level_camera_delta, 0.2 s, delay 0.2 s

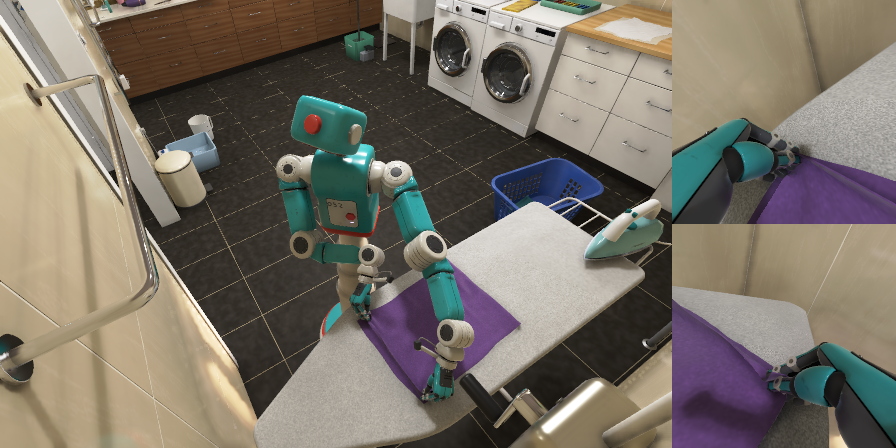R 9 873 488, 25 82 -52, -79 -15 -60, 0, tips 9 28 83, 17 33 83, 2 33 85, -8 28 81, -17 30 72. L 128 876 286, -47 88 -7, -5 5 100, 0, tips 10 -29 83, 14 -36 84, 2 -29 83, -8 -27 80, -18 -30 72. Camera 1771, -6 72 69, 100 9 0

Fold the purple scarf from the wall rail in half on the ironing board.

R493500498500500500500t503514495i496491496m501493496r500501500l500500500 L494500495498498499501t501486495i499509497m501503499r500498501l500500500
